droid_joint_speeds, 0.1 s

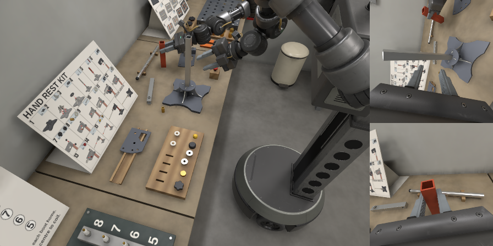R joints 74 23 -96 72 -1 -27 -91, 803 -92 104, 86 37 -35, 39 -92 0, 27. L joints 127 -4 -129 132 -72 -39 137, 543 102 216, 82 -1 -57, -57 0 -82, 40. Torso joints 706. Base. Camera 364 856 771, 20 -61 -77, -95 -33 1

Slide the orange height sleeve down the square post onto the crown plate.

[0.08, 0.03, 0.05, 0.06, -0.12, -0.03, 0.05, 0.89, 0.00, 0.01, 0.00, 0.01, 0.00, -0.01, 0.00, 0.64, 0.000, 0.000, 0.000, 0.00]
